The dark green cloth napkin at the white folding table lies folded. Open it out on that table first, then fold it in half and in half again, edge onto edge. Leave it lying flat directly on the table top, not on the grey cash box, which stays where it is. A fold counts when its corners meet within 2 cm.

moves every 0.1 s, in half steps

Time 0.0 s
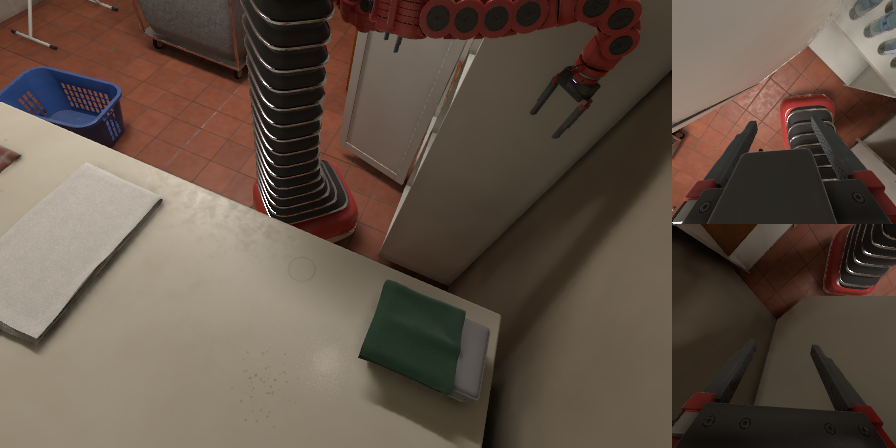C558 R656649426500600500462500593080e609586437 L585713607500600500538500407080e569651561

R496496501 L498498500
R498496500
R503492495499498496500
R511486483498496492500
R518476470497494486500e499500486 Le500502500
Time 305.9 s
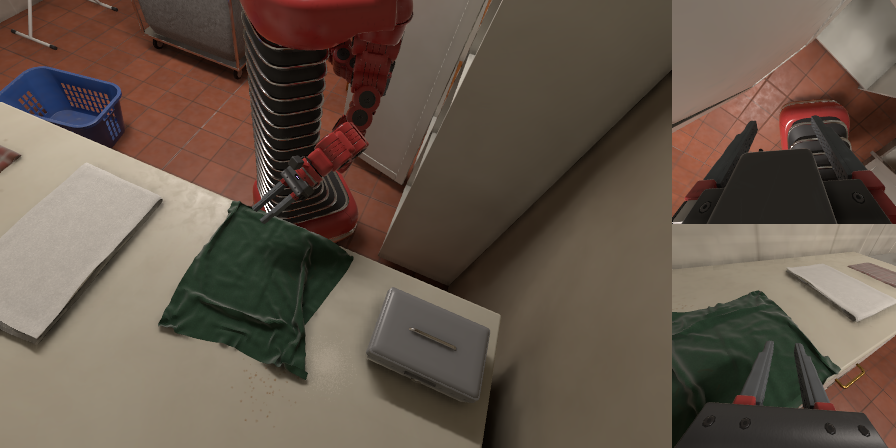C558 R474691368428550451444500583030e525698429 L584768607500600500538500407080e569703561

R428508634505528495500e532516508
R432510627505526495500e519508510
R440510613503524495500e507506513
R454508583504518497500e500504510
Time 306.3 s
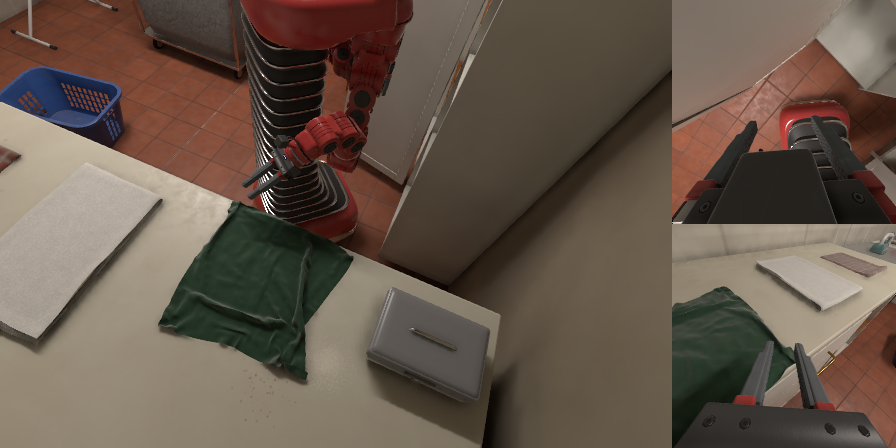C558 R463692389424552462456500590030e529700431 L584768607500600500538500407080e569703561

R470506551
R485502526502508500500
hold
hold
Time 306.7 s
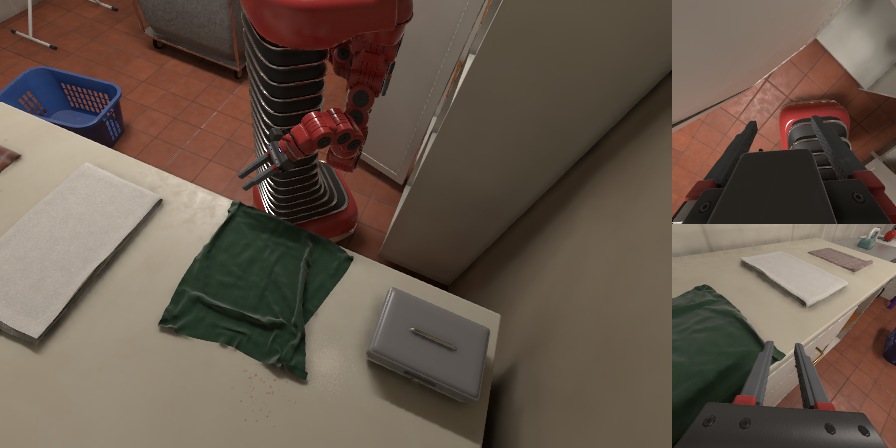C558 R460693395422553467461500592030e529700431 L584768607500600500538500407080e569703561

hold
hold
hold
R513500473502492498512
R531500442503484495500
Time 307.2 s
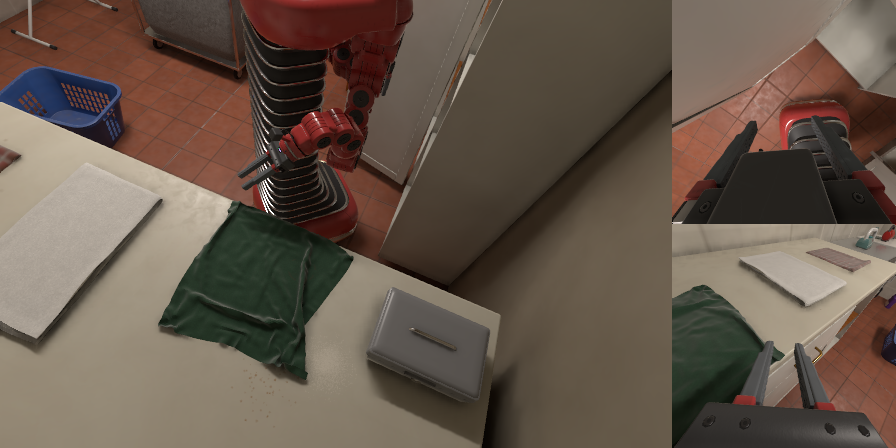C558 R460693395422553467461500592030e529700431 L584768607500600500538500407080e569703561

R550502408505474493500
R566502384506466491500
R575504368506462489500
R579502361504460489500
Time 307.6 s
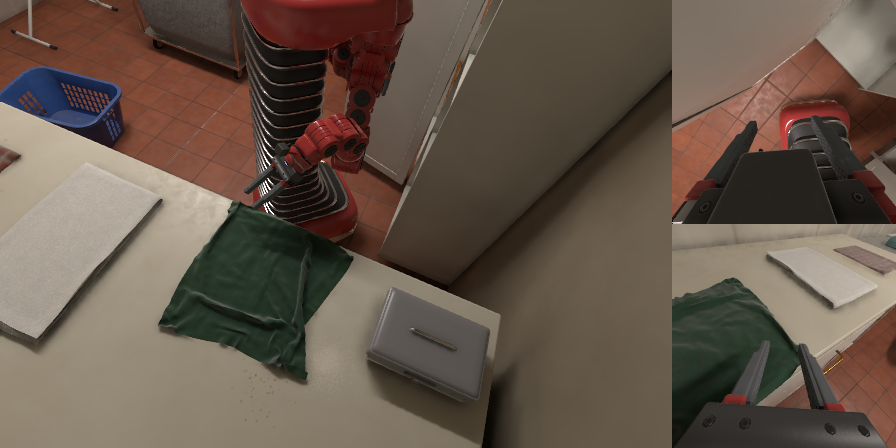C558 R468694379430558458448499585042e532696426 L584768607500600500538500407080e569703561

R583506358504460489500
R583510360502460491500
R585514360503460493500
R585518362501460496500
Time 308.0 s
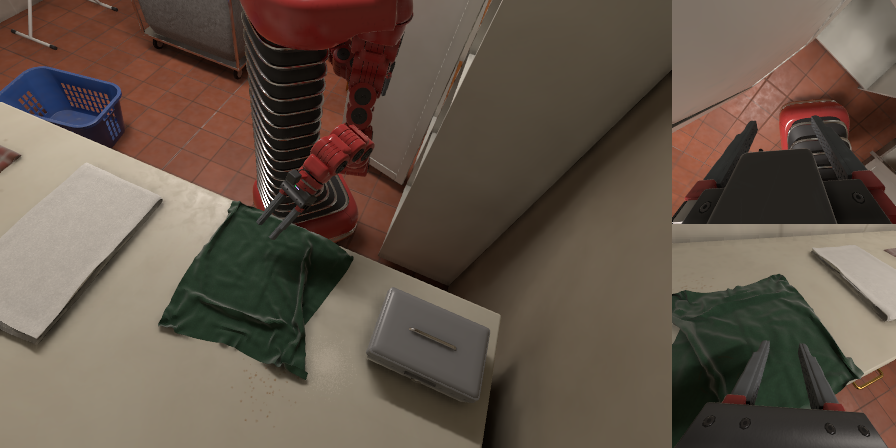C558 R480696358442562447432499574042e536691419 L584768607500600500538500407080e569703561

R588526363501460496500e499490467
R588524363499460496500e490490469
R587530367499460496500e479490470
R580538377499462496500e482492471
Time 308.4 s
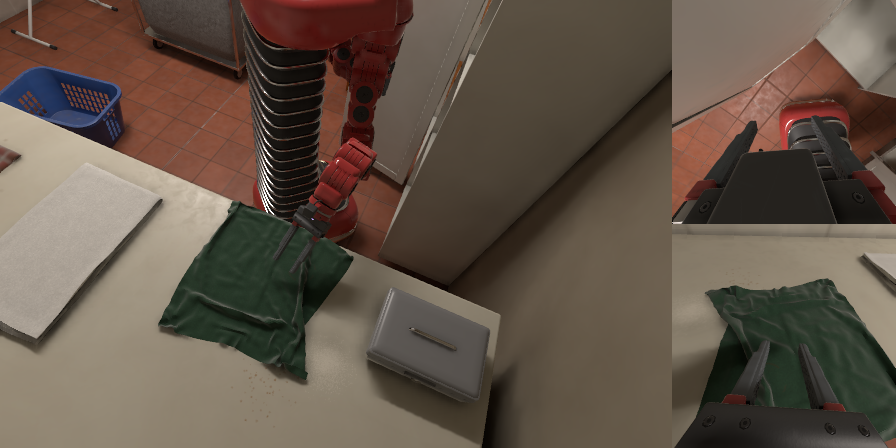C558 R492699339453564440421499561042e536689413 L584768607500600500538500407080e569703561

R562550405499472496500
R542558438497482496500
R522548469
hold
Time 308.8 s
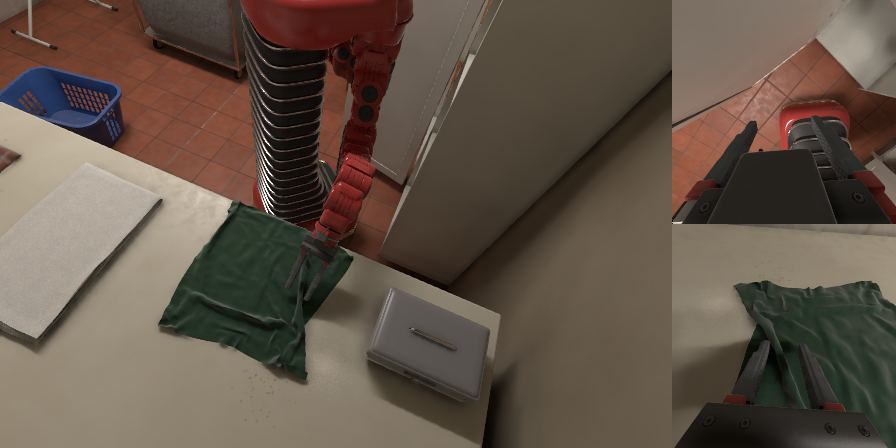C558 R501708324463565434413500549042e535690410 L584768607500600500538500407080e569703561

R503512495
hold
R498500500
hold
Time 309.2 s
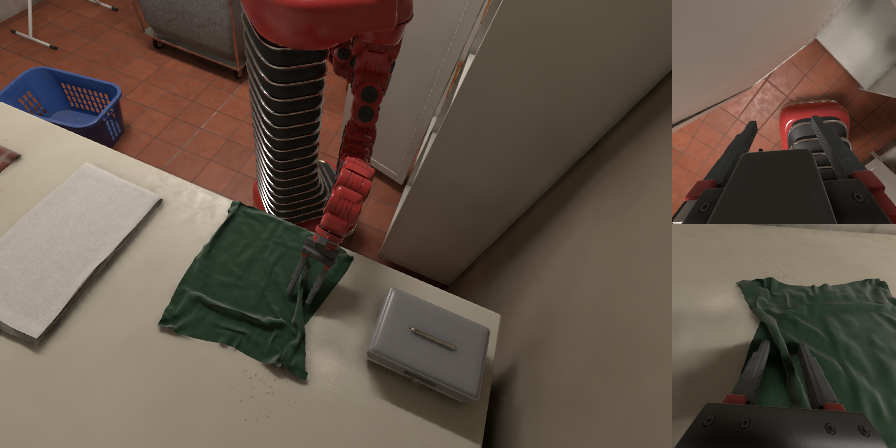C558 R502710323464565433412500548042e535691410 L584768607500600500538500407080e569703561

hold
R498500502
R498502500
R498506500
R498506500
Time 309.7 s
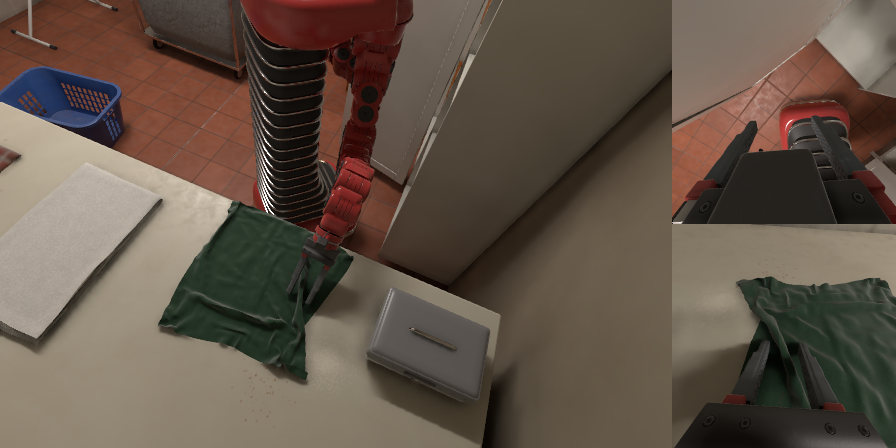C558 R502711323464565433412500548042e535692411 L584768607500600500538500407080e569703561

R498506502
R498506502
R498506502
R498508500
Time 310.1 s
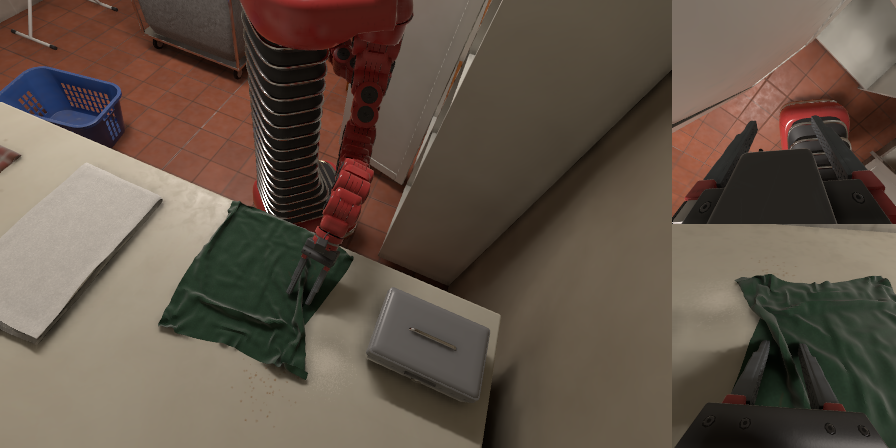C558 R502712323464565433412500548042e535693411 L584768607500600500538500407080e569703561

R498508500
R498508500
R498498500
hold
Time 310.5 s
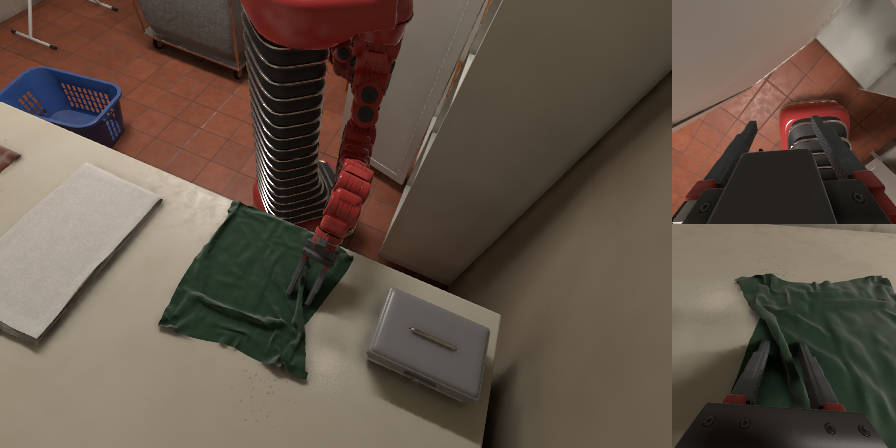C558 R502712323463564433412500548042e535693411 L584768607500600500538500407080e569703561

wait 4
R498500502
hold
hold
hold
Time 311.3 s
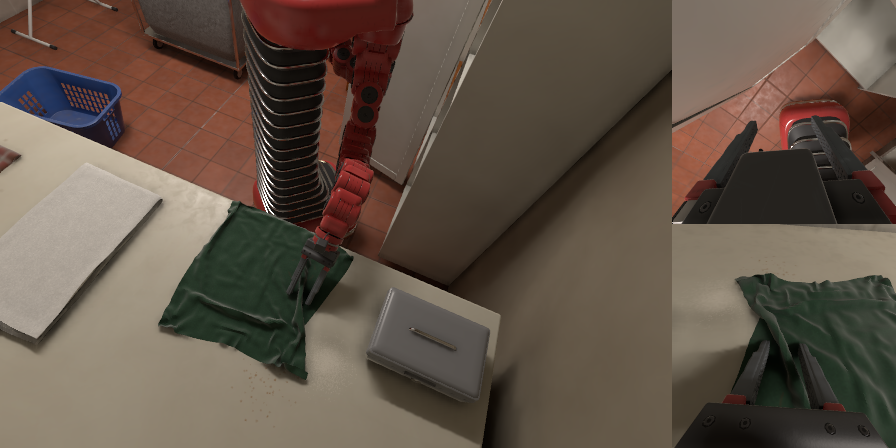C558 R502712323463564433412500548042e535693411 L584768607500600500538500407080e569703561

R498500500
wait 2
R506500501500500500538
R512500499
R518500500
R522500499
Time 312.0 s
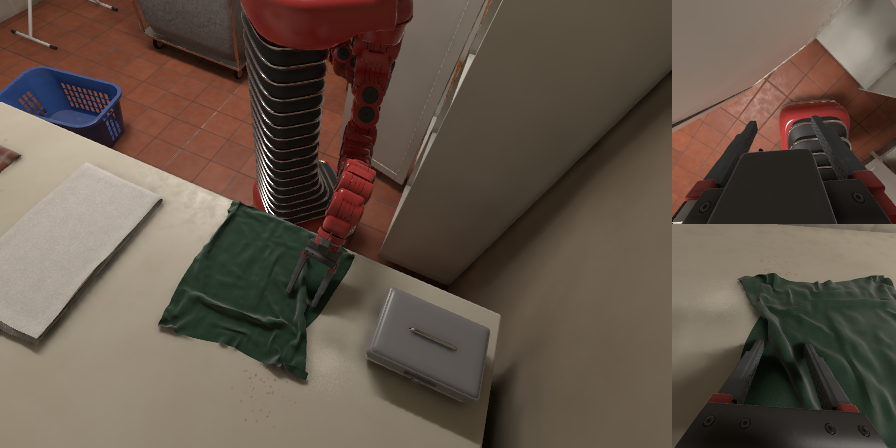C558 R504712323463564433412500548067e536693411 L584768607500600500538500407080e569703561

R523500501
R521500502
R515500501
hold
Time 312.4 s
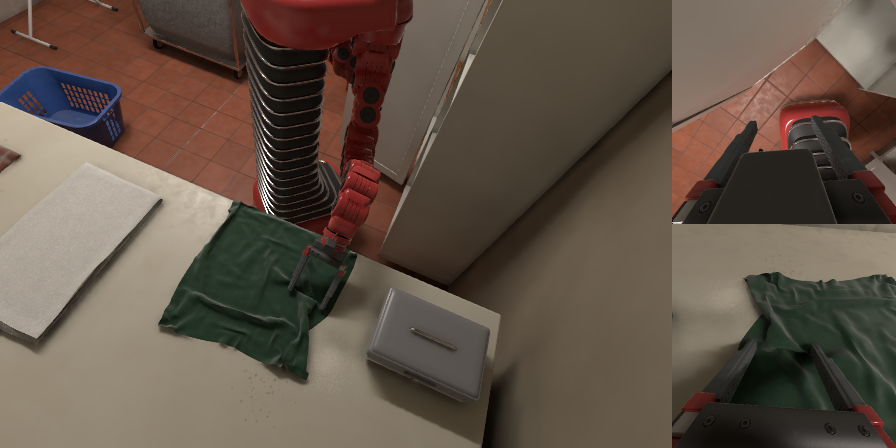C558 R507712323463564433412500548080e538694411 L584768607500600500538500407080e569703561

hold
hold
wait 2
R498476492500500500490
R496456480498500500490
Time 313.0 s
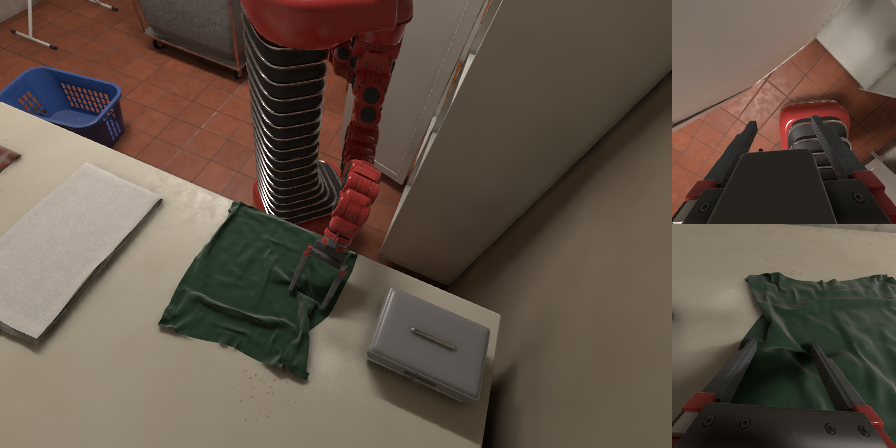C558 R507711323463564433412500548080e539693411 L584768607500600500538500407080e569703561

R489446449491498504490
R482458426485498507467
R483494428485498507500
R487524448
